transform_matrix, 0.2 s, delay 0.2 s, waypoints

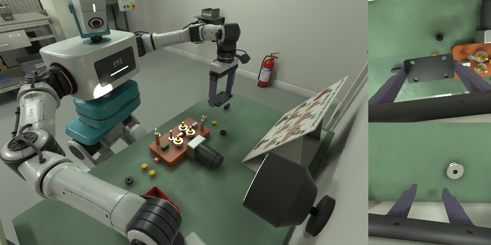R 683 -469 48, 31 -15 -94, 44 90 0, 62. L 522 175 146, 0 0 -100, -29 -96 0, 111. Base. Camera 692 -508 575, -35 69 -64, 89 45 -1
right matrix: -0.844 0.439 0.309 0.683 0.412 0.899 -0.150 -0.469 -0.344 0.001 -0.939 0.048; gripper: 0.062
left matrix: 0.958 -0.288 0.005 0.522 -0.288 -0.958 -0.003 0.175 0.005 0.002 -1.000 0.146; gripper: 0.111
base: 0.000 0.000 0.000

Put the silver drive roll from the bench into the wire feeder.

right matrix: -0.845 0.438 0.306 0.680 0.412 0.899 -0.149 -0.455 -0.340 0.000 -0.940 0.046
left matrix: 0.956 -0.293 0.000 0.521 -0.293 -0.956 -0.005 0.175 0.002 0.005 -1.000 0.146; gripper: 0.101
